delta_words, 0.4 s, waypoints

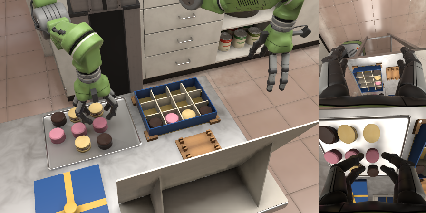R -174 679 577, 0 100 0, 95 0 32, 39, tips 18 -27 146, 18 28 147, -18 27 147, -18 -28 146. L 323 595 684, 0 100 0, 16 0 -99, 126, tips 19 73 147, 18 -74 146, -18 -74 146, -18 74 146. Base. Camera 1630, 1 75 67, 100 -1 0

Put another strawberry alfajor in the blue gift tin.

R left 2 down 39 near 1 tipaway 0 open 1t500500500i500500500m500500500r500500500 L right 0i500500500m500500500r500500500 B500500500
